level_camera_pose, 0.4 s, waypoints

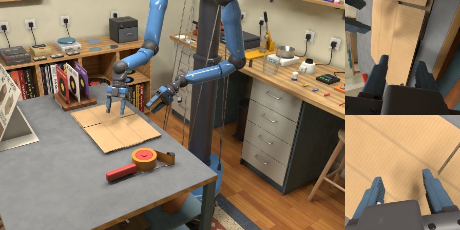R -263 842 1574, -10 88 -47, -98 -1 19, 62. L -83 858 1654, -70 52 -48, 44 85 29, 44. Base. Camera 931, 2 48 88, 100 -3 0
R434711643490588453402499519062 L479715663430552452544585529044 B500500500

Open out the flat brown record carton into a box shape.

R434721642490589455402499520062 L475721660
